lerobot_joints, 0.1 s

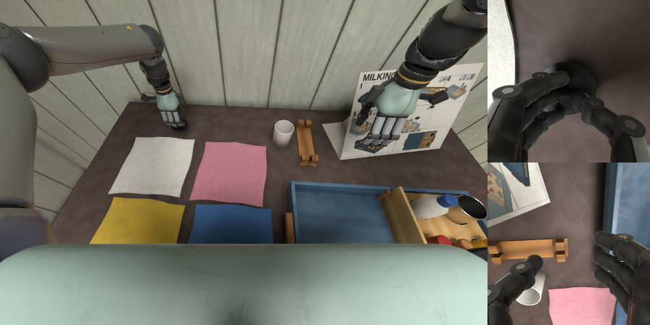R joints 145 55 -132 119 -82 28 -32, 443 -331 1012, 0 0 -100, -100 6 0, 56, tips 0 -38 145, 23 35 147, 0 36 147, -23 36 146. L joints 104 26 -125 65 -68 23 -54, 658 277 839, 0 0 -100, 100 -6 0, 11, tips 0 12 144, 23 -9 145, 0 -17 147, -23 -10 145. Torso joints 654. Base. Head 0 58. Camera 124 -1 1366, 53 0 -85, 0 -100 0
{"right_j1.pos": 145.4, "right_j2.pos": 55.3, "right_j3.pos": -132.1, "right_j4.pos": 119.0, "right_j5.pos": -82.2, "right_j6.pos": 27.9, "right_j7.pos": -32.3, "right_grip.pos": 44, "right_thumb_x.pos": 0.0, "right_thumb_y.pos": -37.7, "right_thumb_z.pos": 144.5, "right_index_x.pos": 23.0, "right_index_y.pos": 35.5, "right_index_z.pos": 146.5, "right_middle_x.pos": 0.0, "right_middle_y.pos": 35.6, "right_middle_z.pos": 146.6, "right_ring_x.pos": -23.0, "right_ring_y.pos": 35.9, "right_ring_z.pos": 146.2, "left_j1.pos": 103.9, "left_j2.pos": 26.2, "left_j3.pos": -125.4, "left_j4.pos": 65.1, "left_j5.pos": -67.8, "left_j6.pos": 23.2, "left_j7.pos": -53.6, "left_grip.pos": 9, "left_thumb_x.pos": 0.0, "left_thumb_y.pos": 12.0, "left_thumb_z.pos": 144.0, "left_index_x.pos": 23.0, "left_index_y.pos": -9.2, "left_index_z.pos": 145.0, "left_middle_x.pos": 0.0, "left_middle_y.pos": -16.9, "left_middle_z.pos": 146.7, "left_ring_x.pos": -23.0, "left_ring_y.pos": -10.3, "left_ring_z.pos": 145.2, "t1.pos": 654.1, "forward.pos": 0.0, "left.pos": 0.0, "turn_left.pos": 0.0, "pan.pos": 0.0, "tilt.pos": 58.1}

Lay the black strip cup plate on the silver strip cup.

{"right_j1.pos": 145.4, "right_j2.pos": 55.3, "right_j3.pos": -132.1, "right_j4.pos": 119.0, "right_j5.pos": -82.2, "right_j6.pos": 27.9, "right_j7.pos": -32.3, "right_grip.pos": 44, "right_thumb_x.pos": 0.0, "right_thumb_y.pos": -37.9, "right_thumb_z.pos": 144.5, "right_index_x.pos": 23.0, "right_index_y.pos": 35.5, "right_index_z.pos": 146.5, "right_middle_x.pos": 0.0, "right_middle_y.pos": 35.5, "right_middle_z.pos": 146.5, "right_ring_x.pos": -23.0, "right_ring_y.pos": 35.9, "right_ring_z.pos": 146.2, "left_j1.pos": 104.7, "left_j2.pos": 26.1, "left_j3.pos": -125.3, "left_j4.pos": 65.2, "left_j5.pos": -68.6, "left_j6.pos": 23.7, "left_j7.pos": -53.8, "left_grip.pos": 0, "left_thumb_x.pos": 0.0, "left_thumb_y.pos": 3.1, "left_thumb_z.pos": 140.7, "left_index_x.pos": 23.0, "left_index_y.pos": -7.3, "left_index_z.pos": 144.4, "left_middle_x.pos": 0.0, "left_middle_y.pos": -7.2, "left_middle_z.pos": 143.7, "left_ring_x.pos": -23.0, "left_ring_y.pos": -8.3, "left_ring_z.pos": 144.6, "t1.pos": 654.1, "forward.pos": 0.1, "left.pos": -0.1, "turn_left.pos": 0.0, "pan.pos": 0.0, "tilt.pos": 58.1}
